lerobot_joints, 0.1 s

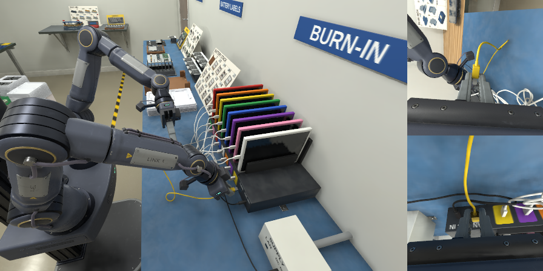R joints -5 30 -8 95 -35 22 22, 615 -246 53, 58 0 -82, 1 100 0, 13. L joints -8 28 19 99 41 41 -2, 455 -94 184, 7 -86 -50, -4 50 -87, 11. Torso joints 399. Base. Camera 432 -585 607, 20 74 -64, 97 -24 1
{"right_j1.pos": -5.0, "right_j2.pos": 30.1, "right_j3.pos": -7.7, "right_j4.pos": 95.0, "right_j5.pos": -34.8, "right_j6.pos": 21.8, "right_j7.pos": 22.2, "right_grip.pos": 12, "left_j1.pos": -8.0, "left_j2.pos": 27.7, "left_j3.pos": 18.7, "left_j4.pos": 98.8, "left_j5.pos": 41.3, "left_j6.pos": 40.7, "left_j7.pos": -2.0, "left_grip.pos": 10, "t1.pos": 399.4, "forward.pos": 0.0, "left.pos": 0.0, "turn_left.pos": 0.0}

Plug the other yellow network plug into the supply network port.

{"right_j1.pos": -5.5, "right_j2.pos": 31.2, "right_j3.pos": -8.4, "right_j4.pos": 94.7, "right_j5.pos": -35.1, "right_j6.pos": 21.1, "right_j7.pos": 22.9, "right_grip.pos": 7, "left_j1.pos": -8.0, "left_j2.pos": 27.7, "left_j3.pos": 18.7, "left_j4.pos": 98.8, "left_j5.pos": 41.3, "left_j6.pos": 40.8, "left_j7.pos": -1.9, "left_grip.pos": 7, "t1.pos": 399.5, "forward.pos": 0.0, "left.pos": 0.0, "turn_left.pos": 0.0}
